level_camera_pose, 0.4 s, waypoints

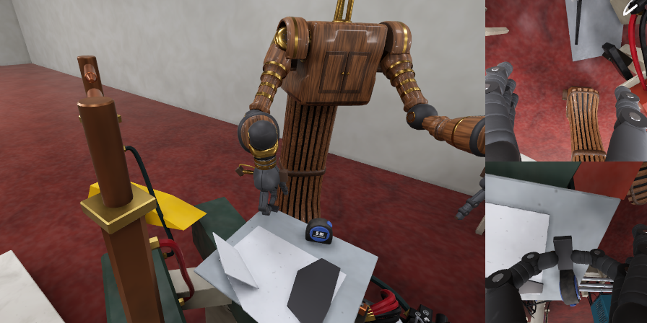R 101 489 621, 17 98 -2, 38 -5 92, 14, tips 0 -18 128, 23 86 141, 0 13 130, -23 88 140. L 737 488 623, 0 100 0, -99 0 -14, 126, tips 0 76 145, 23 -74 147, 0 -74 147, -23 -74 147. Camera 553, 2 48 88, 100 -4 0
R525622405517598498538495592014t500500500i500500500m500500500r500500500 L684622406500600500401500486126t500500500i500500500m500500500r500500500

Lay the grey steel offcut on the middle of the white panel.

R525620397521598495561491579000t500509496i500498501m500485491r500495503
